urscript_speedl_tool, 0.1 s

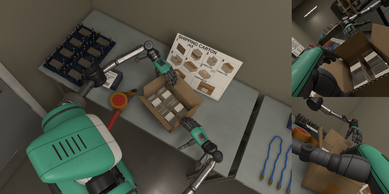R 313 1170 344, -34 79 50, -45 -61 65, 76, tips 119 14 59, 21 103 125, 4 108 125, -13 110 121, -29 102 103. L 196 1108 613, 29 89 -35, -58 45 68, 96, tips 15 13 123, 21 -106 124, 4 -106 125, -12 -107 122, -28 -104 102. Base. Camera 2122, 7 91 42, 100 -8 0

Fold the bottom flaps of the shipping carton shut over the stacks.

speedl(in_tool([0.003, 0.049, 0.040, 0.00, 0.00, 0.00]), a=5) # right
rq_move(40) # right
set_thumb([0.000, 0.000, 0.000]) # right
set_index([0.000, 0.000, 0.000]) # right
set_middle([-0.005, 0.011, 0.000]) # right
set_ring([0.000, 0.000, 0.000]) # right
set_little([0.000, 0.000, 0.000]) # right
speedl(in_tool([0.005, -0.073, 0.039, -0.05, 0.01, 0.01]), a=5) # left
rq_move(0) # left
set_thumb([0.000, 0.000, 0.000]) # left
set_index([0.000, 0.000, 0.000]) # left
set_middle([0.000, 0.000, 0.000]) # left
set_ring([0.000, 0.000, 0.000]) # left
set_little([0.000, 0.000, 0.000]) # left
set_base([0.000, 0.000, 0.00])
